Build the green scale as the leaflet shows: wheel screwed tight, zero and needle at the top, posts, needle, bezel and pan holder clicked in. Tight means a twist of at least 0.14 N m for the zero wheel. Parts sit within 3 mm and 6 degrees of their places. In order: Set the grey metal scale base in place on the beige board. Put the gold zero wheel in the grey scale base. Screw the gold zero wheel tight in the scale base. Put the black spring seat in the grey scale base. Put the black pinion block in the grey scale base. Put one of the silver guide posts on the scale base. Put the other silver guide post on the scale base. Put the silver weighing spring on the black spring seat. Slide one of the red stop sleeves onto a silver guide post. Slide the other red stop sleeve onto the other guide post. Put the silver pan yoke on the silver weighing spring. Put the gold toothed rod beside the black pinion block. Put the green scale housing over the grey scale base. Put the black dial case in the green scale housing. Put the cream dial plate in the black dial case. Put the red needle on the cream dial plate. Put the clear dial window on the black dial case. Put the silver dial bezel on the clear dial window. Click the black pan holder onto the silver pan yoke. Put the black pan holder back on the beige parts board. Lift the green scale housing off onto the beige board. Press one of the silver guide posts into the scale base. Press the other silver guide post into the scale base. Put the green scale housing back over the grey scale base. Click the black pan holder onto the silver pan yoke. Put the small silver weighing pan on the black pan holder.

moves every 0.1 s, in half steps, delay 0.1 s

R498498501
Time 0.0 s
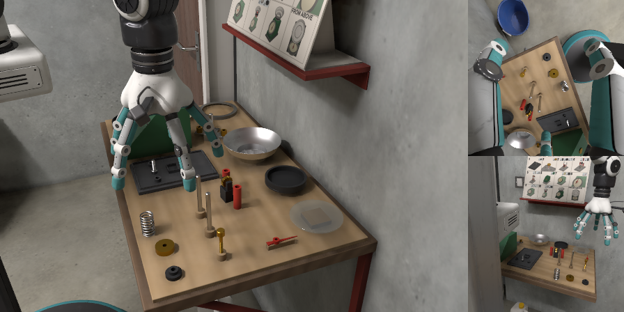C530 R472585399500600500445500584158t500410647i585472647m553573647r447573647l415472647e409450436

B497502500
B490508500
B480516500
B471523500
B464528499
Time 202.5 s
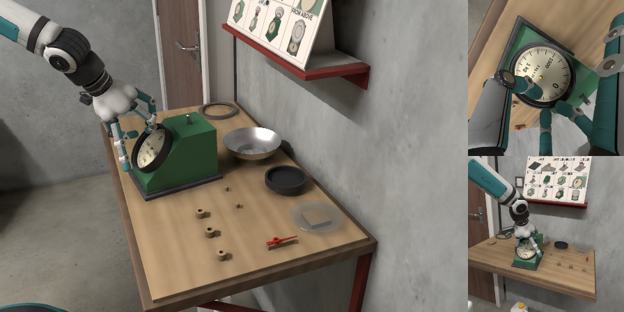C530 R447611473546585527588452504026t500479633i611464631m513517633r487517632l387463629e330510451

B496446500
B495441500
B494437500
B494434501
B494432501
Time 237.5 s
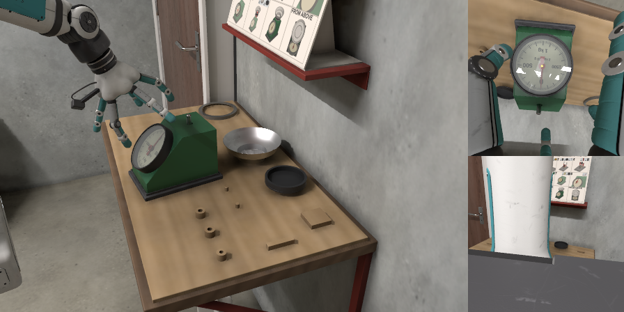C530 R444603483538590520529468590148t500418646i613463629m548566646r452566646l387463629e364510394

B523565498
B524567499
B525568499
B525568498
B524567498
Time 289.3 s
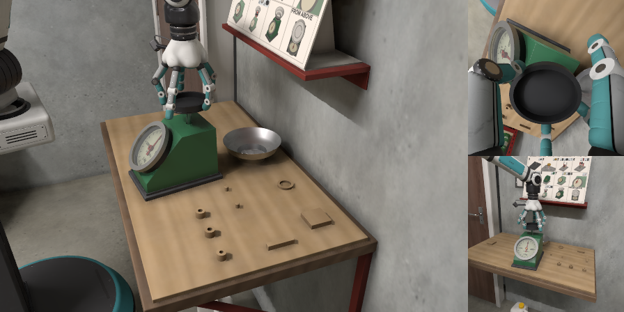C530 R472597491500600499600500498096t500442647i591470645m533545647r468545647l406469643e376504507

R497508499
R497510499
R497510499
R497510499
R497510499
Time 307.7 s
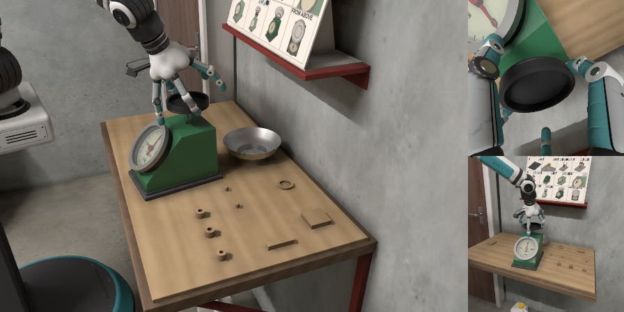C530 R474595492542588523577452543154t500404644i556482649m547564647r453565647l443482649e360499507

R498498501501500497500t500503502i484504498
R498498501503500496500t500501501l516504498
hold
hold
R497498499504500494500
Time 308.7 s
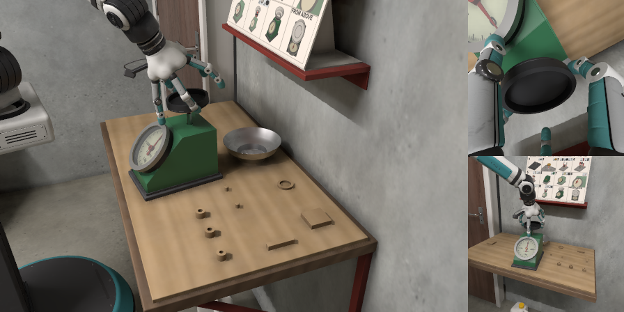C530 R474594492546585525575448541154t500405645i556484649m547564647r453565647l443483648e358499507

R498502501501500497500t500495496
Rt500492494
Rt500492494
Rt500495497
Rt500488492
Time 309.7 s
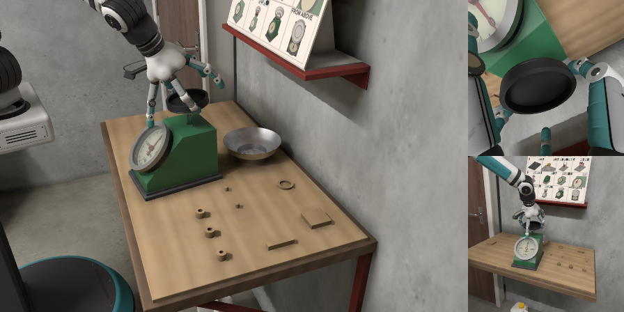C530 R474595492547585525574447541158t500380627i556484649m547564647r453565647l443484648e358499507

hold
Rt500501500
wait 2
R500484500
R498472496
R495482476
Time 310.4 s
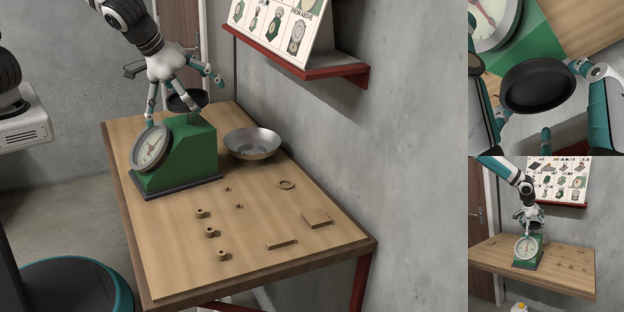C530 R474594492547585526574447541158t500381627i556484649m547564647r453565647l443484648e357499507

R491500455499500503500
R489516436
R488524426499498503500
R486528422498498505500
R486528422
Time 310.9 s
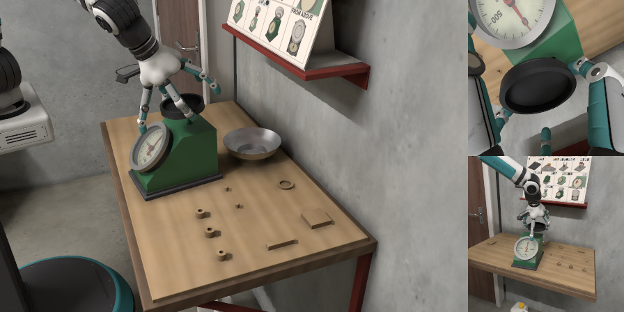C530 R471595479545586526575448542158t500381627i556484649m547564647r453565647l443484648e360499504

R484530423497500504500
R483534424498498505500
R482538428498498505500
R482544433496498506500
R483552439496498504500
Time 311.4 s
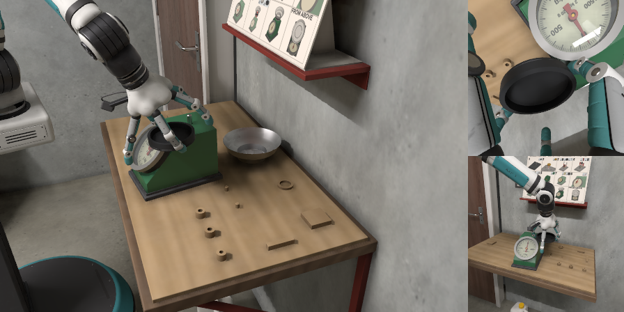C530 R467604458541588525576452543158t500381627i556484649m547564647r453565647l443484648e368503495

R484558445496498504500
R484562450
R485564452497500504500
R485564452
R487564455498500501500
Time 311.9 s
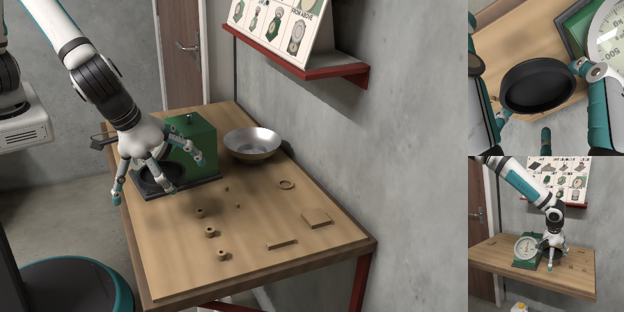C530 R463620443537590524577456546158t500381627i556484649m547564647r453565647l444484648e375509484

R488556466
R491540478498500501500
R495520489
hold
hold
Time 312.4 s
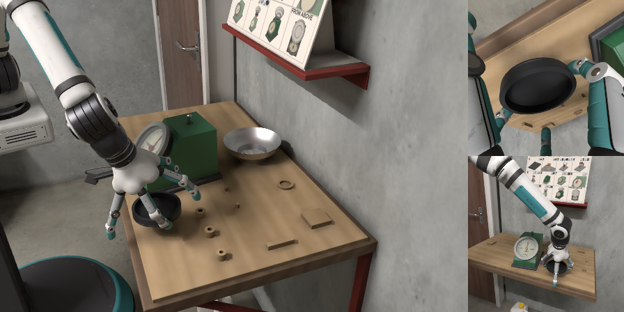C530 R461633434536590523578457547158t500381627i556484649m547564647r453565647l444484648e380515476

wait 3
R499498503
hold
R499498503
hold
hold
R499512503
R499526503
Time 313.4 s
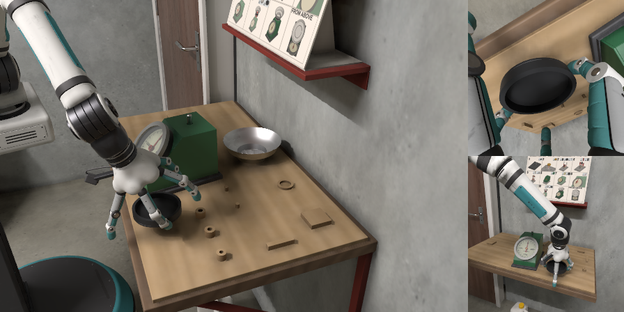C530 R461634435536591523578457547158t500381627i556484649m547564647r453565647l444484648e380514476

R498530501
R498524501
R498516501
R498508501
R498504501
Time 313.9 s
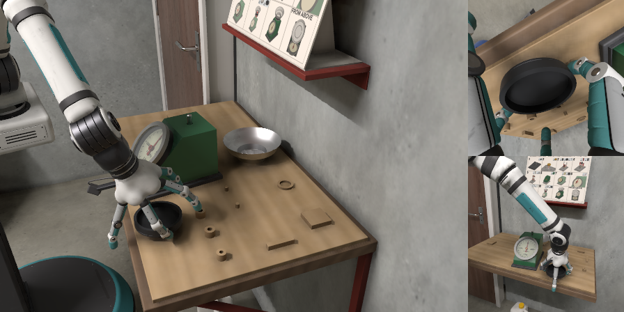C530 R461640435536590523578457546158t500381627i556484649m547564647r453565647l444484648e383517474

hold
hold
hold
Ri512496500l491497500
Ri510497500l492498501
Ri512496499l491497500
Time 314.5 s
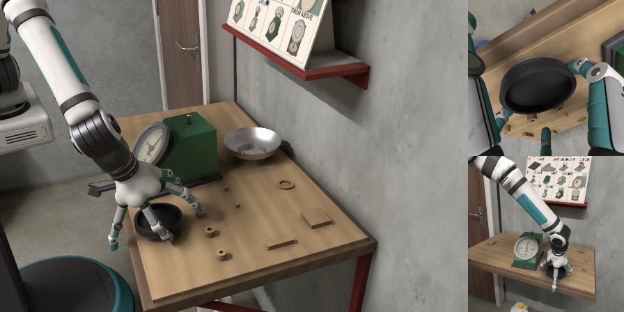C530 R461641435536591523578457547158t500381627i557484649m547564647r453565647l443483649e383517473

Ri509497500l492497500
Ri506496500l492496500
Ri505497500l493496500
Ri505497500l493496499
Ri506497500l493497499
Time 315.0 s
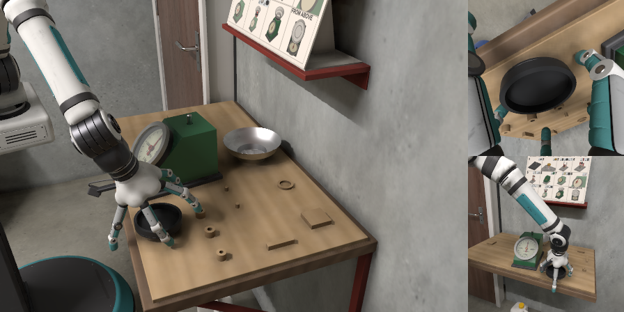C530 R461641435536591523578458547158t500381627i571478649m547564647r453565647l429478649e383517473

Ri506497499l493497499
Ri506497499l494498499
Ri506498499l495498499
Ri505498499l495498499
R498494501i505499499l495498499
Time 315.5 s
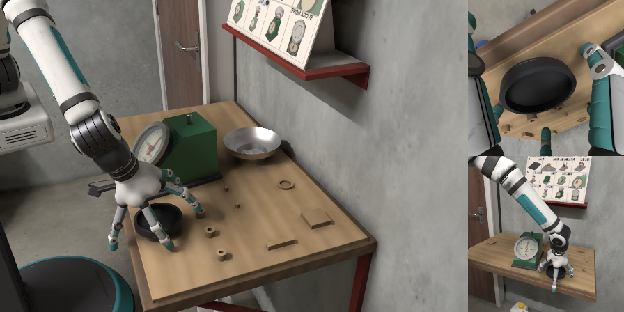C530 R461641435536591523578458547158t500381627i580474648m547564647r453565647l421474648e383517473

R495478498i503499499l496499499
R491462495
R488454499500502500500
R489454505502508504500
R492442520504522512500
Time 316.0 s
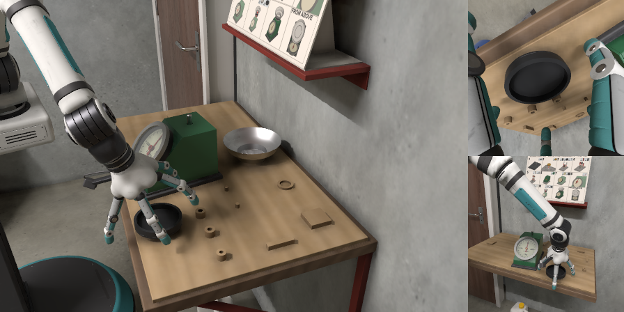C530 R459635434536591523578457546158t500381627i585472647m547564647r453565647l415473647e380514476

R495428536507536519500
R497420548509546522500
R499424552510552524500
R503430556510554524500
R505438560509554522500
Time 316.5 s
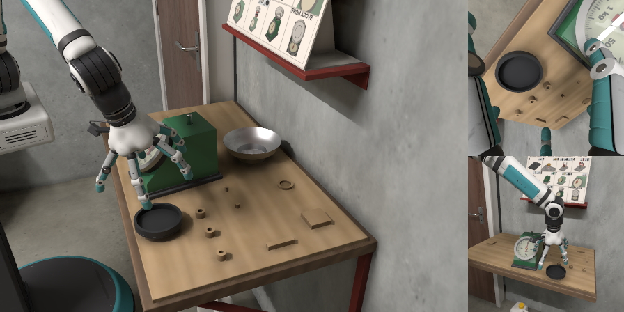C530 R458616443528595517594470513158t500381627i586472646m547564647r453565647l415473647e372506488

R510448564506556521500
R513460567503556521500
R518470572501556520500
R519478575501558520500
R523486578500558518500
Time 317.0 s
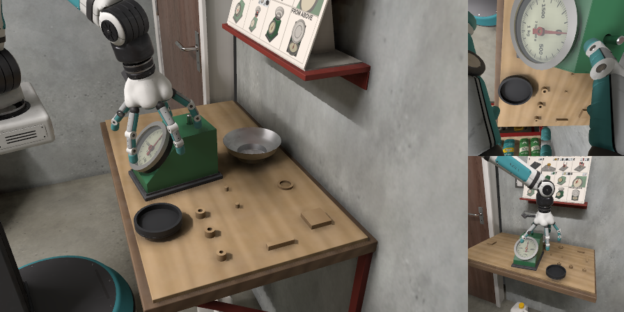C530 R461604461516598510592489462158t500381627i586472646m547564647r453565647l415473647e369502499

R526494581497556517500
R527504582496556515500
R526510579495554513500
R520512564495544512500
R516512546496530506500
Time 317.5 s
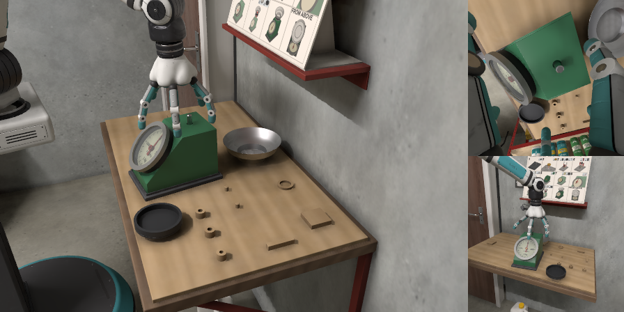C530 R468603482503600502560499420158t500381627i586472646m547564647r453565647l415473647e374503505

R507508523499516503500
R501502506
hold
hold
hold
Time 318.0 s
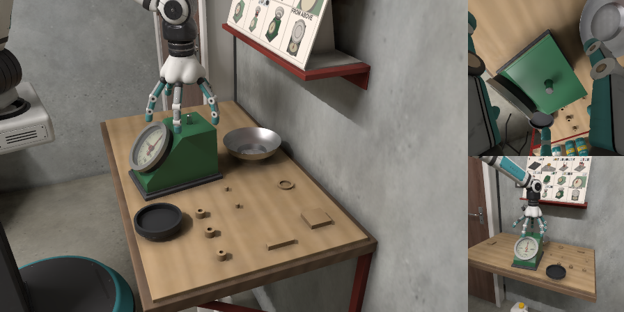C530 R470605488500600500548500412158t500381627i586472646m547564647r453565647l415473647e377505506

hold
R496498497
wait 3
Rt500502501i502499499l498499499
Rt500508507i509497496m502503500r498502500l491497496
Rt500518514i513496493m504506500r496505500l487495493
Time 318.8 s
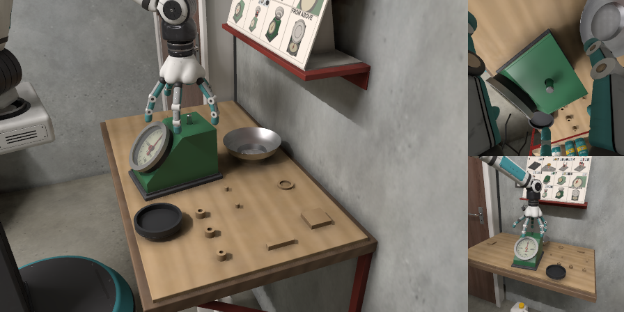C530 R470605488500600500548500413158t500382627i586472646m547564647r453565647l414472646e377505506

Rt500524517i517495490m505507500r495507500l482494489
Rt500521513i517495489m504505500r496506500l482494488
Ri515495489m502503500l484495489
hold
hold
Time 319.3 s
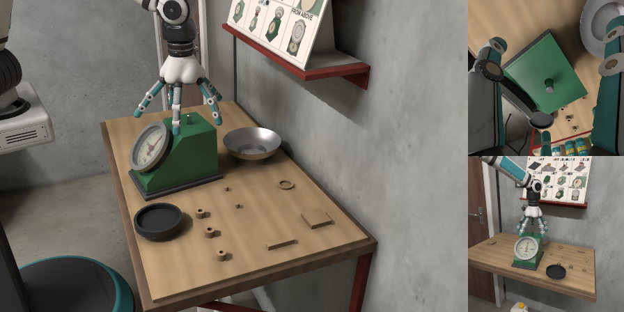C530 R470605488500600500548500413158t500409646i610465632m553573646r447573646l390464631e377505506

Ri502499498
R499508498
R499524498500502500500
R499536498
R499540498
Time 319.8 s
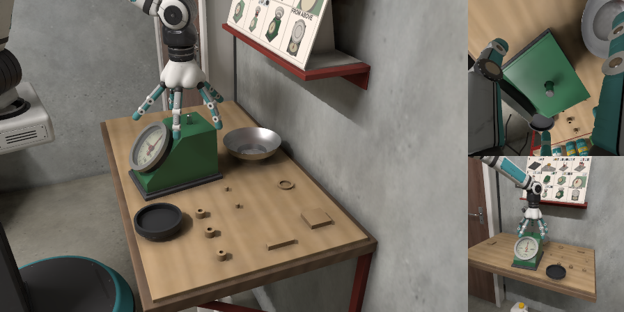C530 R470609488500600500548500412158t500410647i612463629m553573646r447573646l387463629e378505506

R499538498
R498534501
R498522501
hold
R497500499
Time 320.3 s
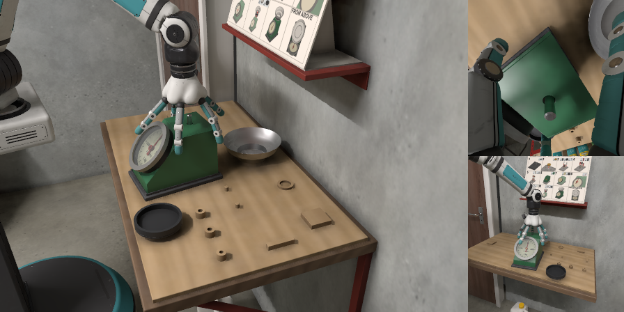C530 R470618488500600500548500412158t500410647i612463629m553573646r447573646l387463629e382507505

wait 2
Rt500502500m498497501r502497501
Rt500522506m490486505r510487505
Rt500526507r510487505
Rt500523505m490486504r510486504
Rt500522503m490486503r510486503
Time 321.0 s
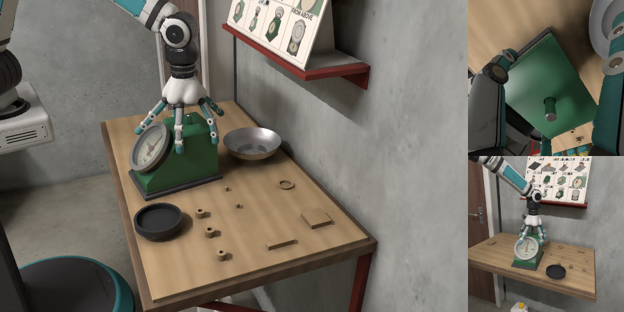C530 R470618488500600500548500412137t500426652i612463629m545564650r455563650l387463629e382507505

Rt500527503m492485503r509485503
Rr508486503
Rm494485502r507485502
hold
Rt500527502m495485503r506485503
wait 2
Rt500494497m499493501r500496500
Rt500496497m497492501r501494500
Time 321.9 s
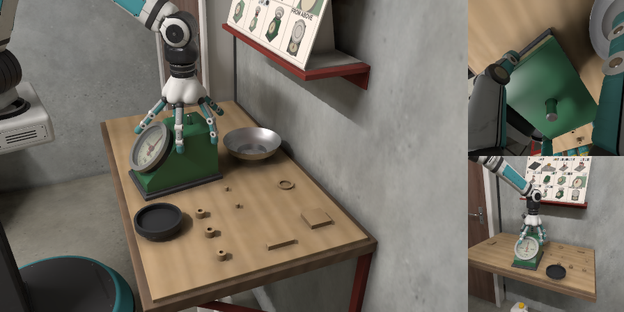C530 R470617488499600500548500412137t500428652i612463629m544565650r456565650l387463629e382507505

Rm498493501r501495500
Rt500502500m499498500r500500499
Rt500502500m500499500
Rt500501499r499500500
Rt500500498r500496500
hold
Rt500499498m500497500
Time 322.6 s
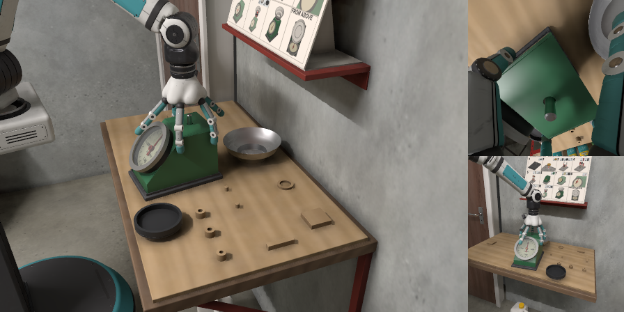C530 R470618488500600499548500412137t500422649i612463629m543562650r456563650l387463629e382507505

Rt500498499m499496500
Rr500497500
Rm499496500r500496500
Rt500504500m506507497r495507497
Rt500508500
hold
Rt500506501m498498500r502497500l501500500
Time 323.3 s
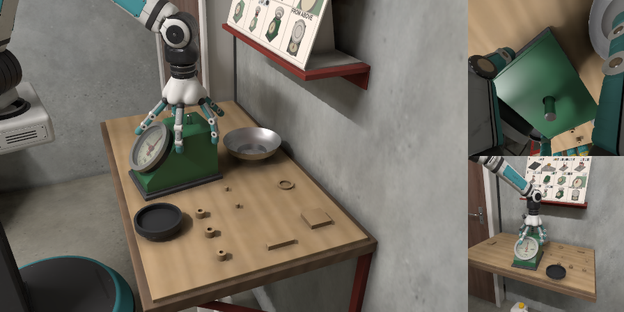C530 R470618488500600500548500412141t500423647i612463629m547564648r453564648l387463629e382507505

Rt500517501i496502504m490487502r510486502l503501503
Rt500529500i494502505m483477503r517477503l506502505
Rt500532498i494502505m484478502r516477502l506502505
Rt500533497i494502505m487478501r514477501l506502505
Ri494502505m490478500r511478500l506502505
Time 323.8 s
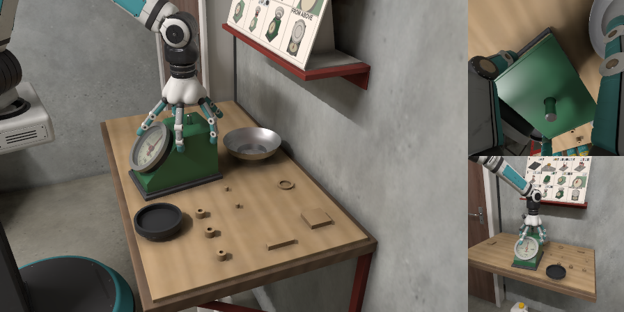C530 R470618488500600500548500412131t500427647i607465634m541561648r458561648l392465634e382507505

Ri505498495l495499495
Ri505498495r510477501l495499495
Ri505498495
Ri504499496l496498496
Ri503499497
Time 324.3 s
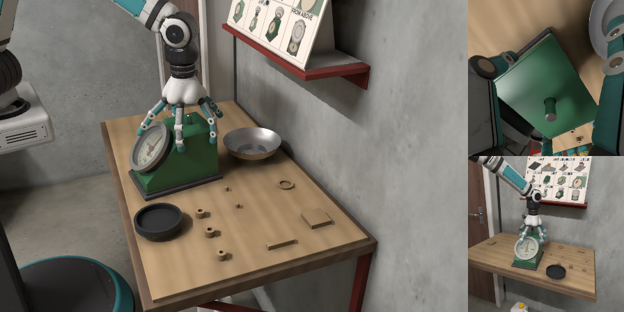C530 R470618488500600500548500412131t500428647i609465632m541561648r459562648l391465632e382507505

hold
hold
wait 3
R499494498
R499490498
R499486498
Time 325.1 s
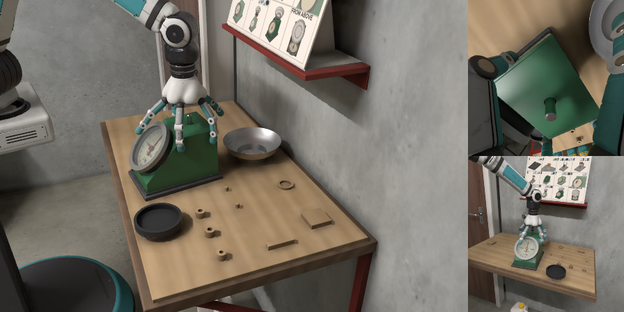C530 R470617488500600500548500412131t500428647i612464629m541561648r459562648l389464630e382507505

R499482498
R499482498
R497484499
R497488499
hold
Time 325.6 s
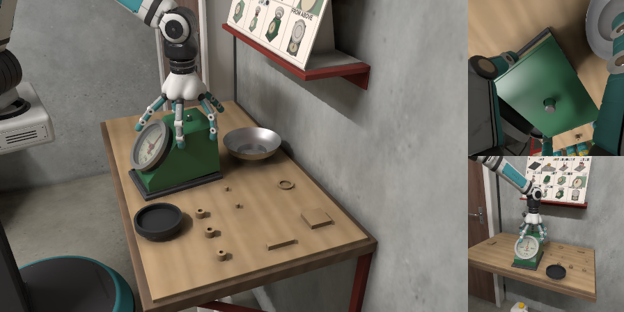C530 R470615488500600500548500412130t500428647i612464629m540562648r460562648l389464630e381506505

R498492501
hold
hold
R496492502496500504500
R497488504495500507500
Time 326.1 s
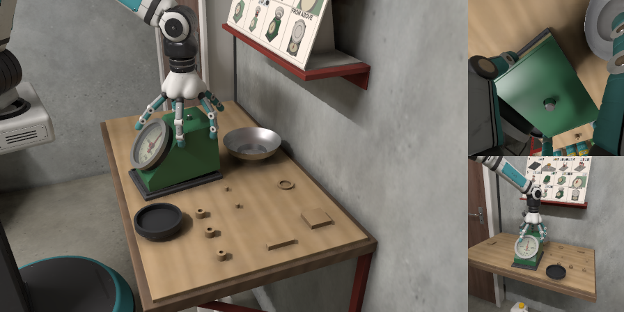C530 R470614488500600500548500412130t500428647i612464629m540562648r460562648l389464630e380506505

R497482504495500507500
R496476502
R496472502497500504500
R496472502
R498480501
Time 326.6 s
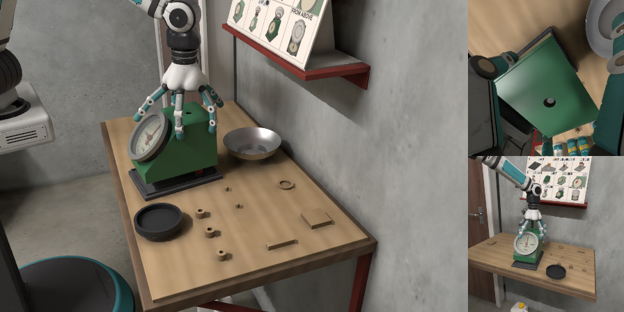C530 R470609489496600496548498412130t500428647i612464629m540562648r460562648l389464630e380506506

hold
hold
hold
R497478499
R497458499
R497444499
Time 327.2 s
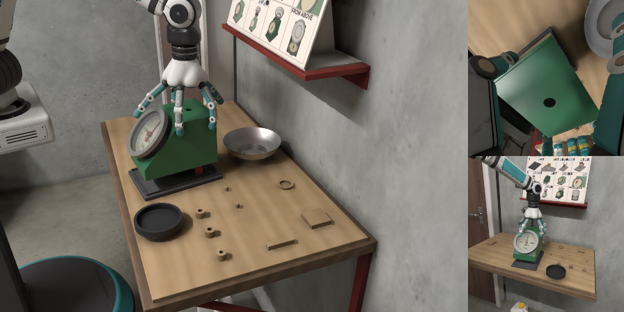C530 R470607489496600496548499412130t500428647i612464629m540562648r460562648l389464630e379506506

R497438499
R497434499500500500500
R497434499
R495434498
R497436499
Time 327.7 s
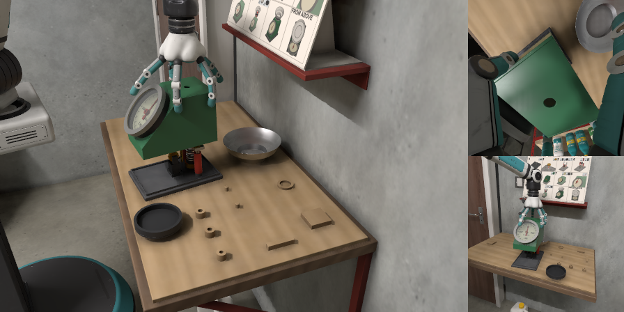C530 R470591488497600497548498412130t500428647i612464629m540562648r460562648l389464630e375503507

R497436499
R495438503500500500500
R483454524
R468472549
R459484562498500501500
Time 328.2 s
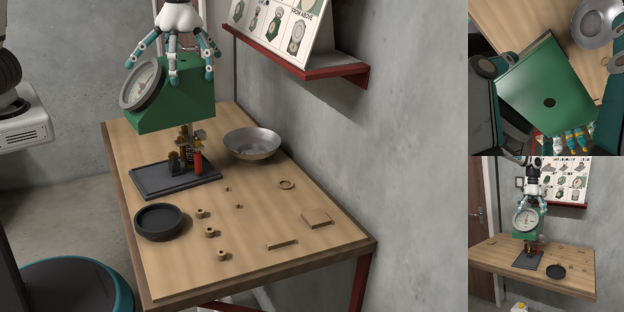C530 R469577489498600497548498412130t500428647i612464629m540562648r460562648l389464630e370502508

R457492566499500498500
R459498567
R461502566500500500500
R464516567
R467532565
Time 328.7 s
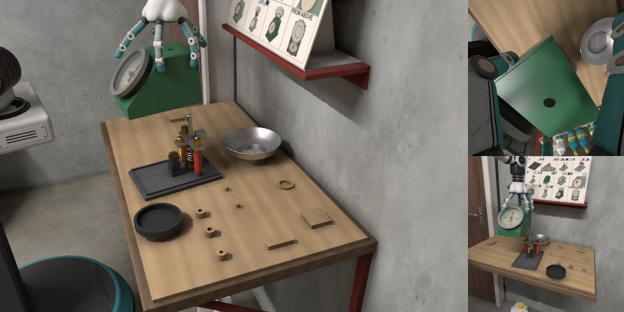C530 R458576508500600496548497412130t500428647i612464629m540562648r460562648l389464630e358499512

R474546560
R480556554500500504500
R484562548
R487564542502500504500
R487564533502500504500
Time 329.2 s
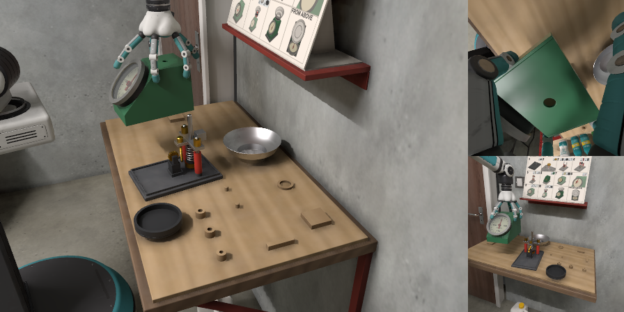C530 R452590525498600496548497412130t500428647i612464629m540562648r460562648l389464630e356498514

R489566523
R493566512499500503500
R495562507
R496556506
R496548504
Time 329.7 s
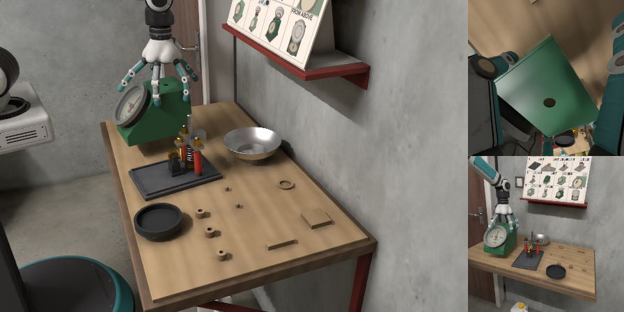C530 R450609531497600496547498412130t500428647i612464629m540562648r460562648l389464630e363500517

R496538502
R497524499
R497516499
R497510499
R499504498
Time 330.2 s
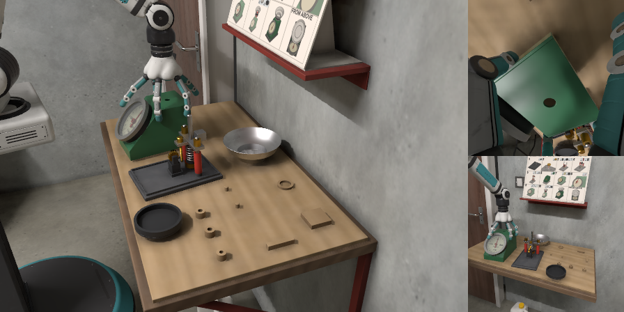C530 R450619532497600496547498412130t500428647i612464629m540562648r460562648l389464630e368501518

hold
hold
hold
R497500499t500516500m496489501r504488501
Rt500499500m500500501r500500501
R497500499m500501500r499500500
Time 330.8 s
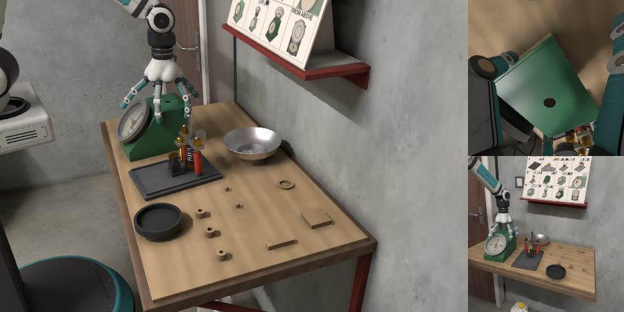C530 R450621532496600496547498412131t500428647i612464629m540562648r460562648l389464630e369501518

Rr499500500
Rt500500501m501500500r499500500
Rt500499500m501500500r499500500
Rt500495500m504503501r496503501
R499494498502500499500t500489499i501500500m509507499r491508499l499500500
R499474498503500496500t500487500m511508499r490508499
R498452496504500496500t500489500l499500500
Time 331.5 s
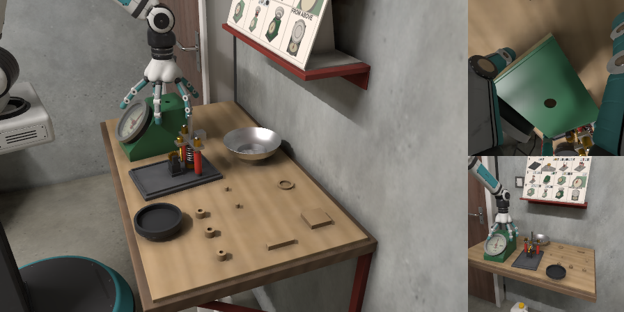C530 R450620532497600496548498412145t500420647i612463629m545568648r455568648l388463629e369501518

R496444497506500495500r496502499
R499452498504500496500m501500500
R499472498
hold
hold
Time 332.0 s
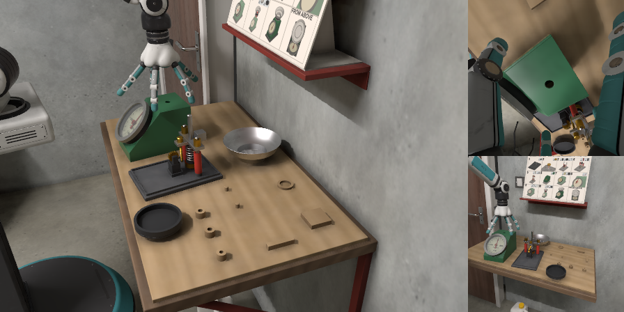C530 R450609532500600500548499412158t500409647i613464629m553573647r447573647l387463629e361499516

hold
R506496486502502499500t500502500m499498500r501499500
R511492472t500506500m497496500r503496500
R515490463500504500500t500509500m495493500r505493500
R517490463500504500500t500510500m494492500r506492500
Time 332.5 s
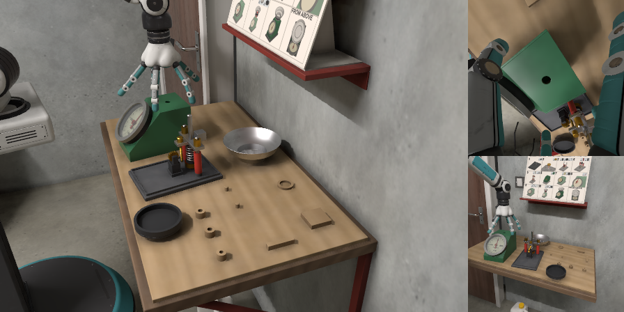C530 R451609529501600500547500412158t500412647i613464629m551571647r449571647l387463629e361499515

R521494456500506500500t500510500m494492500r506492500
R525496447500508500500t500508499m494492499r506492499
R528494444500510500500t500506499m494492499r506492499
R526496445500512500500t500505500m494492500r506492500
R525496447500514500500t500506500m494492500r506491500
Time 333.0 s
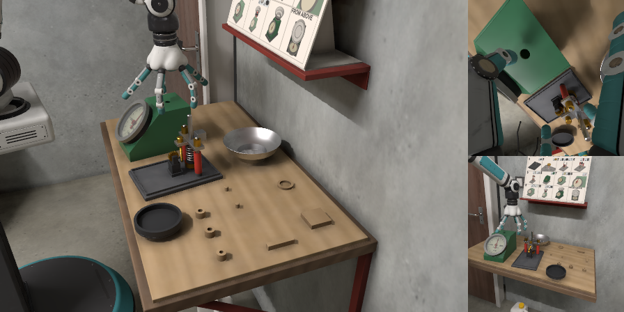C530 R457607517500600501541501409128t500427646i613464629m542558647r458558647l387463629e366500513

R524496448500516500500t500507500m493491500r506491500
R522496449498516501500t500508500m493491500r507490500
R521496447498514501500t500508500m493491500r507491500
R520498446500514500500t500508500m493490500r507490500
R518498446499514498500t500508500m493490500r507490500
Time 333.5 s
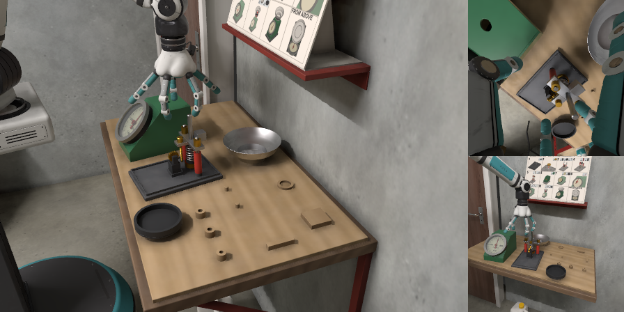C530 R464606502499600501528501404100t500437646i613464629m533545647r468545647l387463629e372502510

R513500454499510498500t500508500m494492500r503495500
R511502463500506500500t500509500m497496500r503496500
R510504471500504500500t500510500m498497500r502497500
R507504474499504498500t500511500
R502500486t500506499i499500501m496494498r504494498l501500501
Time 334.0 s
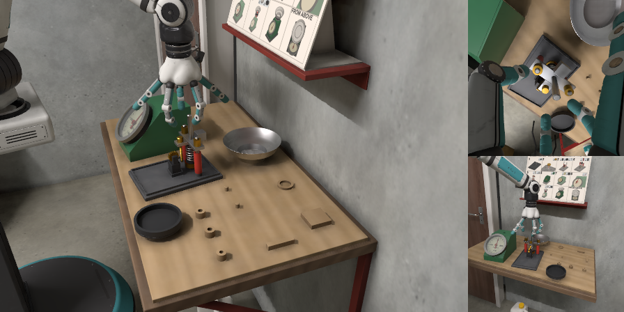C530 R468607491499600501519501402075t500451646i613464629m525535647r474536647l387463629e376504507

Rt500500501i500500499m500499500r501499500l500500499
R497498499t500501500i500500499
Rt500507499i499500501m498497500r503497500l500501500
R499502498t500503500i501500499m501501500r499501500l496499496
R499516498497498499500l496499496
